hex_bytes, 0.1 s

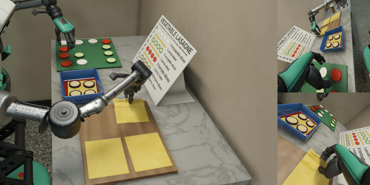R 6 724 987, 0 100 -2, -23 2 97, 26, tips 15 27 124, 24 68 125, 6 68 125, -10 40 65, -22 40 59. L -333 648 1307, 1 100 -1, -79 1 61, 61, tips 15 -8 124, 24 -85 125, 6 -85 125, -10 -40 66, -21 -40 59. Base. Camera 771, 4 57 82, 100 -6 0

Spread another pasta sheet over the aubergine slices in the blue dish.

7FC8118018357F47FFB6F8008008008008008008008008008008008008008008008008008008008008005BC800800800800800800800800800800800800800800800800800800
